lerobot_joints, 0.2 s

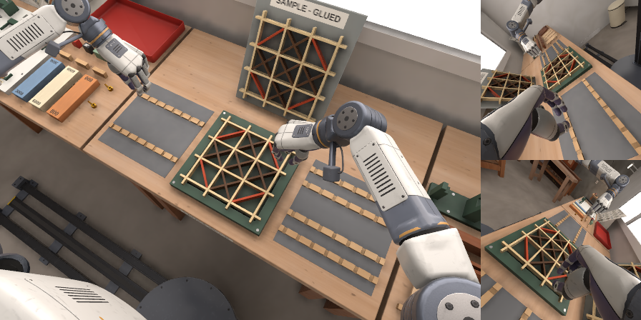R joints 97 35 -105 77 136 -63 -70, 575 -99 103, -1 5 -100, -17 98 5, 5, tips 15 32 124, 16 62 126, 7 43 74, -10 40 66, -22 39 60. L joints 91 62 -87 76 125 -84 -75, 550 348 139, 0 -1 -100, -2 100 -1, 17, tips 15 -31 124, 24 -62 125, 6 -62 125, -10 -40 66, -21 -39 59. Torso joints 651. Camera 262 -196 740, 36 27 -89, 52 -85 -5
{"right_j1.pos": 97.3, "right_j2.pos": 34.6, "right_j3.pos": -105.0, "right_j4.pos": 77.4, "right_j5.pos": 136.1, "right_j6.pos": -63.1, "right_j7.pos": -70.4, "right_grip.pos": 5, "right_thumb_x.pos": 14.7, "right_thumb_y.pos": 32.4, "right_thumb_z.pos": 124.4, "right_index_x.pos": 15.6, "right_index_y.pos": 61.7, "right_index_z.pos": 125.9, "right_middle_x.pos": 6.5, "right_middle_y.pos": 43.2, "right_middle_z.pos": 74.0, "right_ring_x.pos": -9.7, "right_ring_y.pos": 40.2, "right_ring_z.pos": 65.8, "right_little_x.pos": -21.5, "right_little_y.pos": 39.1, "right_little_z.pos": 59.6, "left_j1.pos": 90.7, "left_j2.pos": 61.6, "left_j3.pos": -86.9, "left_j4.pos": 76.0, "left_j5.pos": 125.4, "left_j6.pos": -83.7, "left_j7.pos": -75.4, "left_grip.pos": 17, "left_thumb_x.pos": 14.9, "left_thumb_y.pos": -30.8, "left_thumb_z.pos": 124.3, "left_index_x.pos": 23.8, "left_index_y.pos": -62.2, "left_index_z.pos": 125.2, "left_middle_x.pos": 6.5, "left_middle_y.pos": -62.4, "left_middle_z.pos": 124.7, "left_ring_x.pos": -10.0, "left_ring_y.pos": -39.9, "left_ring_z.pos": 66.4, "left_little_x.pos": -21.5, "left_little_y.pos": -39.2, "left_little_z.pos": 59.4, "t1.pos": 650.9}

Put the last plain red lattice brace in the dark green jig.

{"right_j1.pos": 103.8, "right_j2.pos": 45.2, "right_j3.pos": -110.4, "right_j4.pos": 92.8, "right_j5.pos": 129.5, "right_j6.pos": -51.3, "right_j7.pos": -51.7, "right_grip.pos": 6, "right_thumb_x.pos": 14.6, "right_thumb_y.pos": 32.5, "right_thumb_z.pos": 124.4, "right_index_x.pos": 15.5, "right_index_y.pos": 61.6, "right_index_z.pos": 125.9, "right_middle_x.pos": 6.5, "right_middle_y.pos": 43.2, "right_middle_z.pos": 74.1, "right_ring_x.pos": -9.7, "right_ring_y.pos": 40.2, "right_ring_z.pos": 65.9, "right_little_x.pos": -21.3, "right_little_y.pos": 39.2, "right_little_z.pos": 59.7, "left_j1.pos": 90.8, "left_j2.pos": 61.6, "left_j3.pos": -86.9, "left_j4.pos": 76.1, "left_j5.pos": 125.4, "left_j6.pos": -83.8, "left_j7.pos": -75.3, "left_grip.pos": 17, "left_thumb_x.pos": 14.8, "left_thumb_y.pos": -30.9, "left_thumb_z.pos": 124.3, "left_index_x.pos": 23.9, "left_index_y.pos": -62.6, "left_index_z.pos": 125.4, "left_middle_x.pos": 6.5, "left_middle_y.pos": -62.3, "left_middle_z.pos": 124.8, "left_ring_x.pos": -10.0, "left_ring_y.pos": -39.9, "left_ring_z.pos": 66.4, "left_little_x.pos": -21.1, "left_little_y.pos": -39.1, "left_little_z.pos": 59.0, "t1.pos": 650.1}
